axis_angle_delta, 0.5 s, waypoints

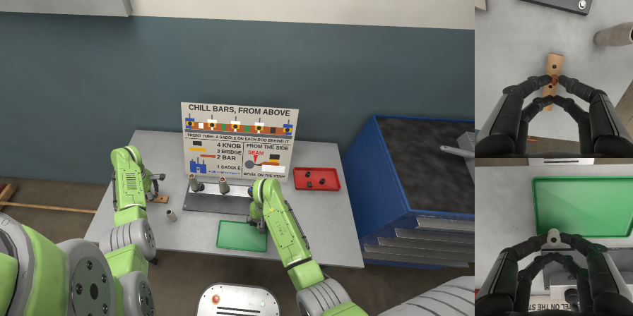R 404 -56 818, 0 0 -100, -1 100 0, 13, tips 18 -14 146, 18 15 146, -18 4 146, -18 -6 146. L 474 399 831, 0 0 -100, -99 -16 0, 9, tips 19 13 146, 18 -12 146, -18 -6 143, -18 6 143. Base. Head 5 55. Camera 105 8 1663, 57 5 -82, 9 -100 0

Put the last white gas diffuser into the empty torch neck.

right position: 1.2 2.7 15.4; rotation: -0.38 0.92 0.03 0.2; gripper: 0.0; thumb: 0.0 1.3 -0.6; index: 0.0 -1.9 -0.8; middle: 0.0 -1.9 -1.0; ring: 0.0 1.8 -0.9
left position: 0.0 0.0 0.0; rotation: 0.38 -0.26 -0.89 0.1; gripper: 0.0; thumb: 0.0 -0.8 -0.3; index: -0.3 1.2 -0.5; middle: 0.0 0.5 -0.2; ring: 0.0 -0.5 -0.2
base: 0.0 0.0 0.0
head: 0.1 0.0
